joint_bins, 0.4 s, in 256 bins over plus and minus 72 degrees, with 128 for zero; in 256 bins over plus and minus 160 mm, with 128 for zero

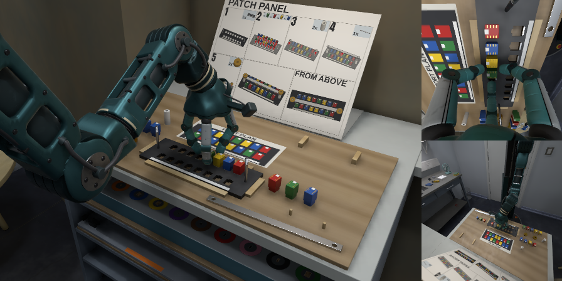R joints 22 21 97 -23 -84 -148, 493 -214 40, 0 -1 -100, -53 85 -1, 33, tips 0 -25 152, 21 12 152, -22 13 152. Torso joints 709. Base. Camera -178 -289 464, 86 9 -51, 10 -99 0

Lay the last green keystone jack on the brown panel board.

128 128 128 128 129 128 42 128 131 129 125 126 128 131 127 128 128 128 128 128
